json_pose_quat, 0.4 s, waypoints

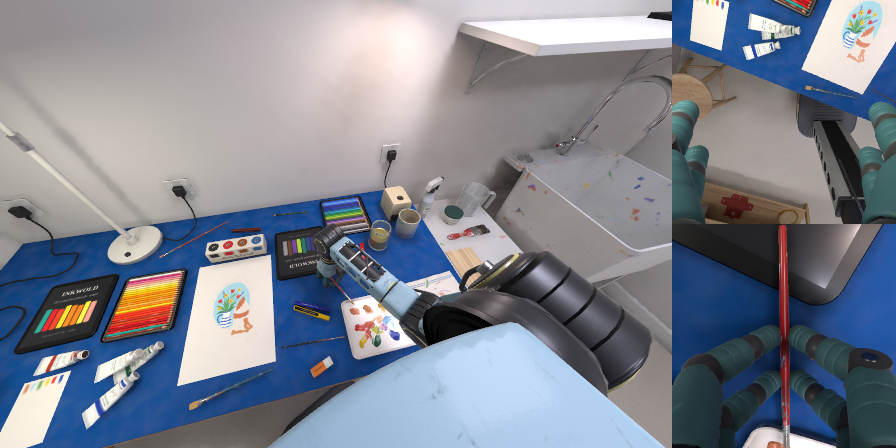R 430 -240 21, -2 -1 -100, 7 -100 1, 3, tips 19 -9 131, 19 10 131, -19 11 131, -19 -9 131. L 466 328 524, 0 0 -100, 0 -100 0, 112, tips 19 66 131, 19 -66 131, -19 -66 131, -19 66 131. Base. Head -34 49. Camera 118 -43 731, 54 -37 -75, -56 -83 0
{"right": {"position": [0.430, -0.240, 0.021], "rotation": [0.003, 0.999, 0.034, -0.010], "gripper": 0.003, "thumb": [0.019, -0.009, 0.131], "index": [0.019, 0.010, 0.131], "middle": [-0.019, 0.011, 0.131], "ring": [-0.019, -0.009, 0.131]}, "left": {"position": [0.466, 0.328, 0.524], "rotation": [0.001, 1.000, 0.000, -0.001], "gripper": 0.112, "thumb": [0.019, 0.066, 0.131], "index": [0.019, -0.066, 0.131], "middle": [-0.019, -0.066, 0.131], "ring": [-0.019, 0.066, 0.131]}, "base": [0.000, 0.000, 0.000], "head": [-0.599, 0.852]}

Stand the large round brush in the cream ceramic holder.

{"right": {"position": [0.430, -0.241, 0.025], "gripper": 0.000, "thumb": [0.019, -0.005, 0.130], "index": [0.019, 0.004, 0.129], "middle": [-0.019, 0.006, 0.129], "ring": [-0.019, -0.005, 0.130]}, "left": {"rotation": [0.000, 1.000, 0.000, -0.001]}}
